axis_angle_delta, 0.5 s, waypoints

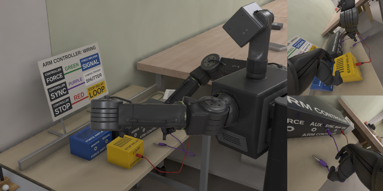R 535 -93 868, 0 0 -100, 54 -84 0, 14, tips 14 20 91, 14 58 92, 6 37 62, -8 34 55, -18 33 50. L 521 178 1002, 9 -12 -99, -60 79 -14, 14, tips 14 -21 91, 14 -58 91, 5 -37 62, -8 -34 56, -18 -33 50. Base. Camera -512 1034 1736, 67 -63 -39, -69 -72 -1

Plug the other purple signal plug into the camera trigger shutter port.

right position: 1.0 0.4 -5.3; rotation: 0.10 0.06 0.99 2.8; gripper: 1.5; thumb: 0.0 0.0 0.0; index: 0.0 0.0 0.0; middle: 0.0 0.0 0.0; ring: 0.0 0.0 0.0; little: 0.1 0.0 0.0
left position: 0.0 0.0 0.0; gripper: 1.5; thumb: 0.0 0.0 0.0; index: 0.0 0.0 0.0; middle: 0.0 0.0 0.0; ring: 0.0 0.0 0.0; little: 0.0 0.0 0.0
base: 0.0 0.0 0.0
